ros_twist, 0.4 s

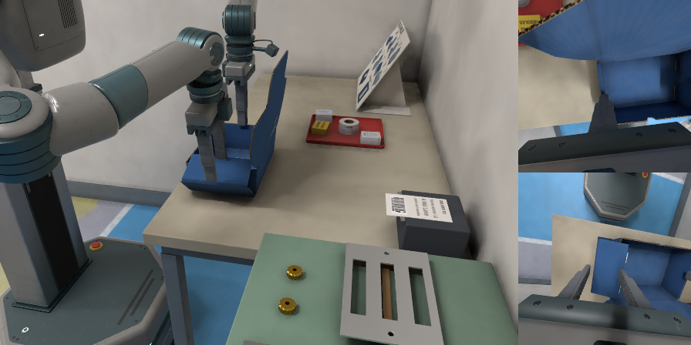R 543 -146 875, 0 17 -99, 0 99 17, 68. L 537 114 868, 0 0 -100, 1 -100 0, 0. Base. Camera 806 -909 1313, -19 85 -50, 98 21 -1

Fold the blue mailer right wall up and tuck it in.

right_twist: {linear: {x: 0.008, y: 0.003, z: -0.027}, angular: {x: 0.65, y: 0.02, z: 0.01}}
right_gripper: {position: 0.050}
left_twist: {linear: {x: 0.000, y: 0.000, z: 0.000}, angular: {x: 0.00, y: 0.00, z: 0.00}}
left_gripper: {position: 0.000}
cmd_vel: {linear: {x: 0.000, y: 0.000}, angular: {z: 0.000}}
